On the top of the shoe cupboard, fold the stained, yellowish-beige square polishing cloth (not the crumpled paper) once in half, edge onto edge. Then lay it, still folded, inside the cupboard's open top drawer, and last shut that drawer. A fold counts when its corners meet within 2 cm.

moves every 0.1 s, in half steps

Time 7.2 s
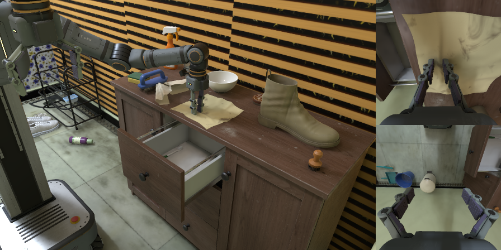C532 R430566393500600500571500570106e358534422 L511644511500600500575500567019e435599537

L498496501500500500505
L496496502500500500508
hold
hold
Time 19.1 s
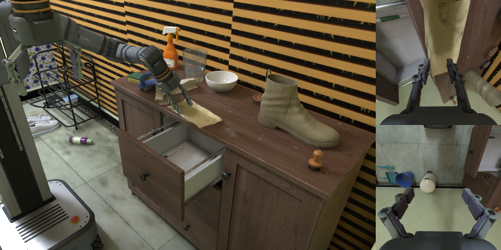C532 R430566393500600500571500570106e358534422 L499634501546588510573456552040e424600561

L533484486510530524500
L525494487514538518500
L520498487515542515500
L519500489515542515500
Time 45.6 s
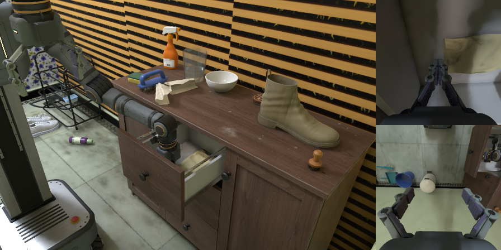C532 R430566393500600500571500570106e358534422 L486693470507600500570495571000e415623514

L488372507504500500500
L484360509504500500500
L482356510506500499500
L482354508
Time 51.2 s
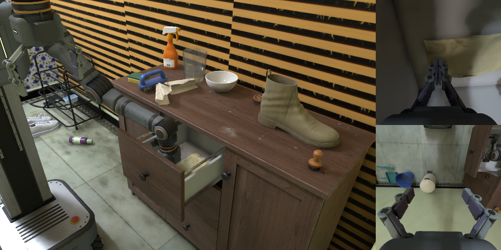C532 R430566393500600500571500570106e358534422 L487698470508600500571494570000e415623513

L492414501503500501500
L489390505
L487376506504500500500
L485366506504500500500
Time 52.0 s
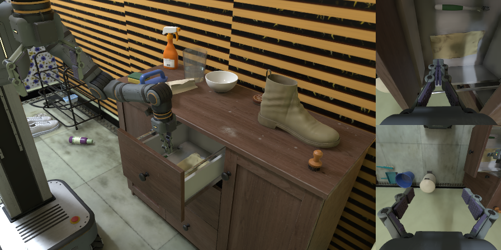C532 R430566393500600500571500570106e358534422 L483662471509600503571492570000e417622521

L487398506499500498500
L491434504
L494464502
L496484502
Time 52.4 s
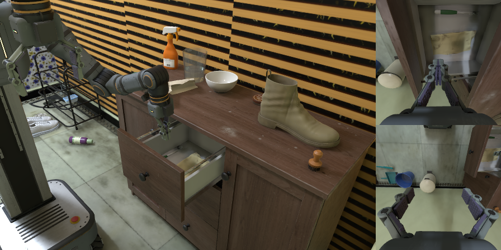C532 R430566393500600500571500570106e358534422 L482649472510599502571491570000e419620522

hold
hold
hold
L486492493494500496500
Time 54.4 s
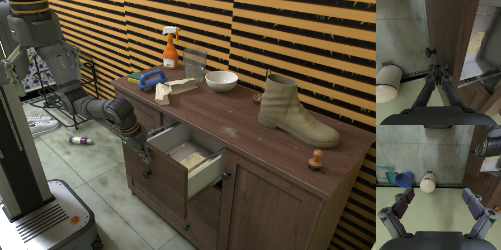C532 R430566393500600500571500570106e358534422 L466664459527594519567467567000e395631504

L577508576527498482500
L578510579525498483500
L578510579525498483500
L576508578523498483500
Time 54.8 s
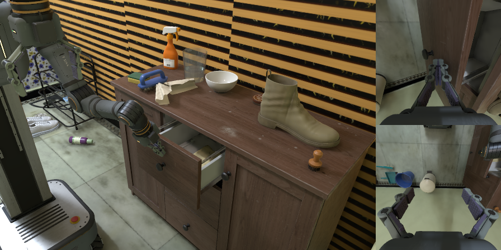C532 R430566393500600500571500570106e358535422 L478666470535588532562452562000e400630507

R494500502 L573508577521498484500
L572508575518500486500
L570508574517500488500
L566508572515500489500
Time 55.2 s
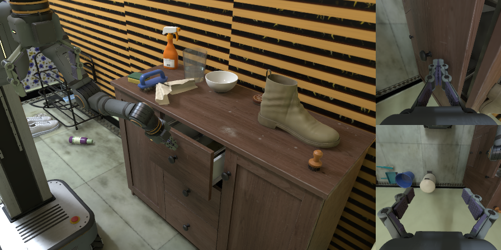C532 R430566393500600500571500570106e358534422 L489667481542581541558442557000e405629512

L562508567513500490500
L551506556511500491500
L538504542
L523502527505500496500
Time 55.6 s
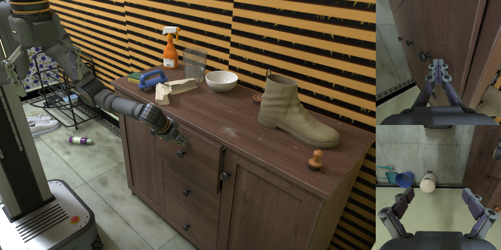C532 R430566393500600500571500570106e358534422 L497668488545577545555436554000e408628515

L512502517
hold
hold
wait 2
L507500510
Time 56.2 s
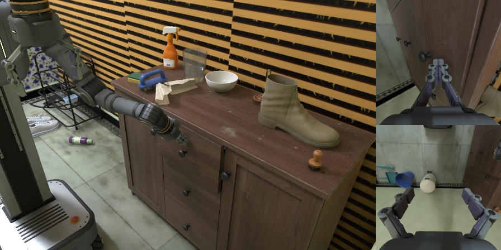C532 R430566393500600500571500570106e358533422 L497668489545577545555436553000e409627516

L508500514
L512500517
L512500519
L515500520
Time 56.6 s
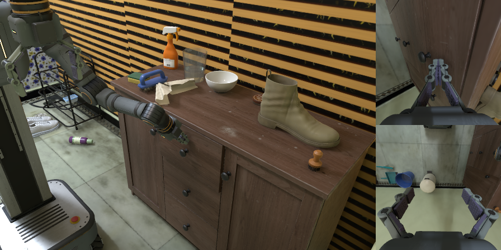C532 R430566393500600500571500570106e358533422 L499668491545577545555436553000e410627516

L512500519
L512500519
L512500519
L512500519
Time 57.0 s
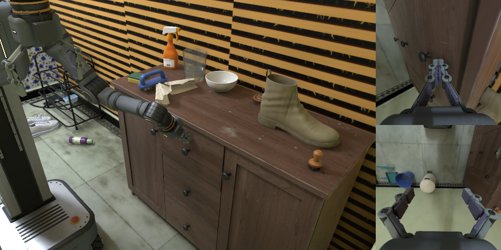C532 R430566393500600500571500570106e358533422 L501668492545577545555436553000e411626517

L512500519
L512500519
L515500520
L498498501500500500500
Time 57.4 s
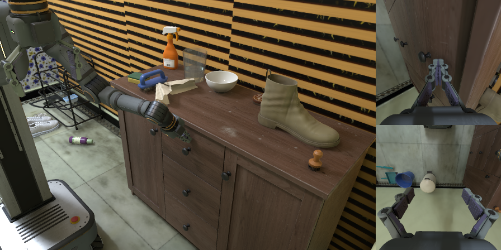C532 R429566393500600500571500570106e358533422 L501668493545577545555437554000e412626518

L498500501
hold
hold
L500500504
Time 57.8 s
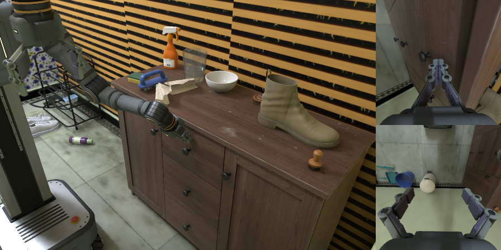C532 R430566393500600500571500571106e358534422 L501668493545577545555436554000e411626518

hold
L497500503501498497510
L490496498499500498508
L481490486497500497521
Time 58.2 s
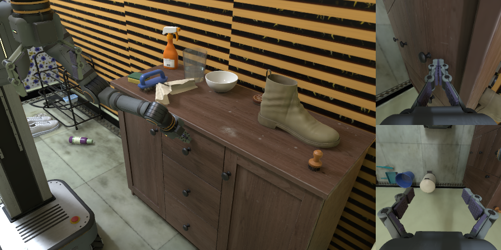C532 R430566393500600500571500570106e358533422 L501668493546577545555436554002e411626518

L464478468491502500500
L448464451487502501538
L435450441483502505500
L431436436480502509540
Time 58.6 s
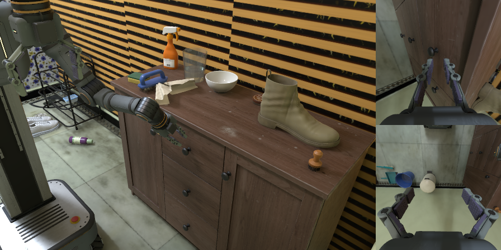C532 R430566393500600500571500570106e358533422 L493662485546580539556440557032e407628517

L434422439476504510540
L438412444472504512540
L445408450472506510540
L450410456472506510539
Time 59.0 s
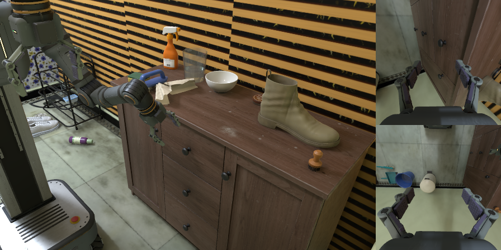C532 R430566393500600500571500570106e358533422 L484649476542587525561452564087e406629516

L461426467476504504500
L472446475480504500500
L483468486487502499500
hold
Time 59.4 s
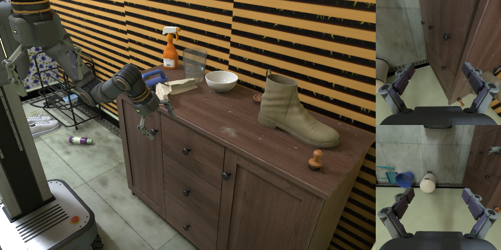C532 R430566393500600500571500570106e358533422 L479641472542590515562459567106e408628517

hold
hold
hold
hold
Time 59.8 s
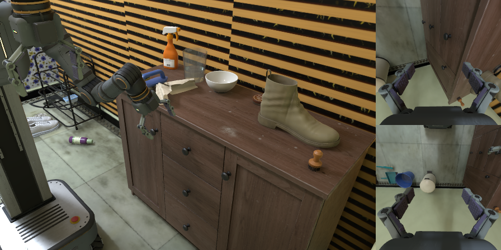C532 R430566393500600500571500570106e358533422 L479641472542590515562460567106e408628518

hold
hold
hold
hold
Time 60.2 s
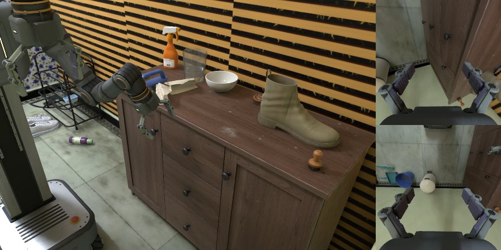C532 R430566393500600500571500570106e358533422 L479641472541590515562460567106e408628518

done
